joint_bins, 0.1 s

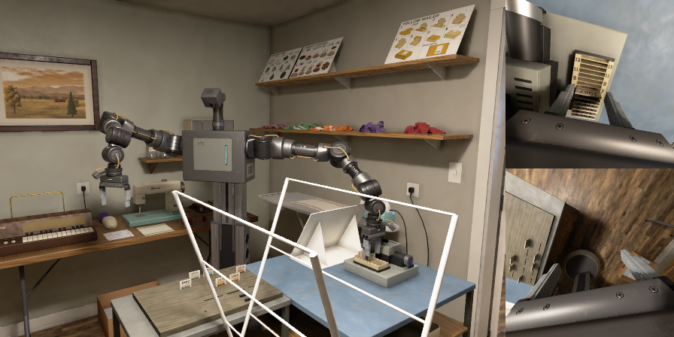R joints 113 27 -118 88 -73 21 150, 580 -255 1146, 0 0 -100, 0 -100 0, 110. L joints 75 90 -123 61 -46 21 -59, 208 805 915, 1 0 -100, 78 -63 1, 56. Torso joints 872. Base. Camera 1836 760 1502, -94 -30 -14, -30 95 0

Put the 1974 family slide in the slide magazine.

128 127 128 127 128 128 127 255 131 126 134 136 120 119 134 130 128 128 128 128
